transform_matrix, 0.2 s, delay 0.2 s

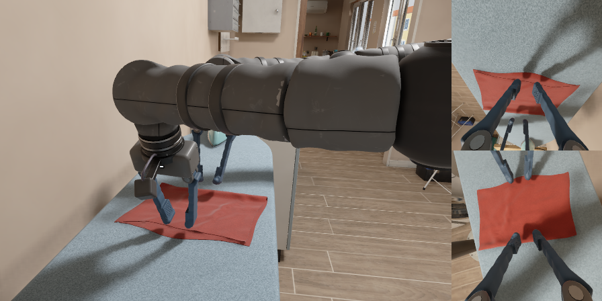R 689 46 926, -1 40 -91, 100 0 0, 28. L 692 209 918, 0 -31 -95, 100 0 0, 28. Camera 479 666 1223, 25 -91 -33, -96 -27 2
right matrix: -0.003 1.000 -0.006 0.689 0.914 0.005 0.405 0.046 0.405 -0.004 -0.914 0.926; gripper: 0.028
left matrix: 0.002 1.000 0.002 0.692 0.952 -0.001 -0.308 0.209 -0.308 0.003 -0.952 0.918; gripper: 0.028

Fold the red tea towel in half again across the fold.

right matrix: 0.005 1.000 0.000 0.690 0.915 -0.005 0.403 0.046 0.403 -0.002 -0.915 0.913
left matrix: 0.002 1.000 0.001 0.692 0.951 -0.002 -0.308 0.207 -0.308 0.002 -0.951 0.909
